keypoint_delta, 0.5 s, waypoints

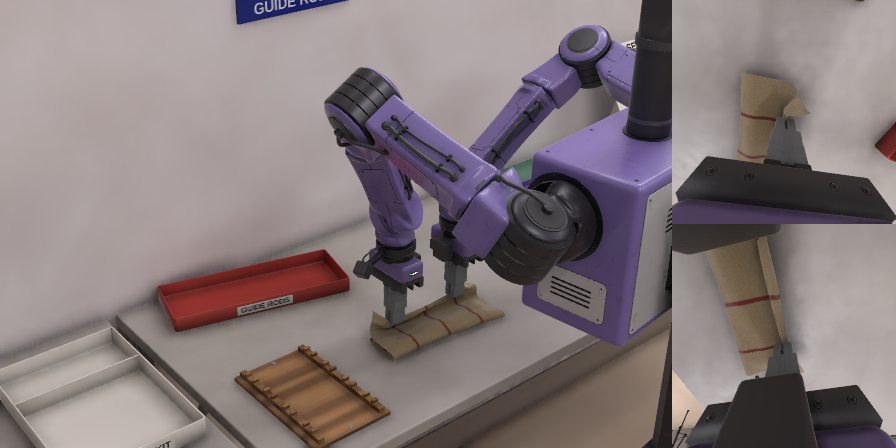R 203 972 1595, -1 100 1, -59 -1 80, 2. L 87 974 1510, 0 100 0, -60 0 80, 2. Base. Camera 1815, -1 46 89, 100 2 0

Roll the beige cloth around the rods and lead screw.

R504496494504499497498500504 L504495495498501502503500495 B500500500
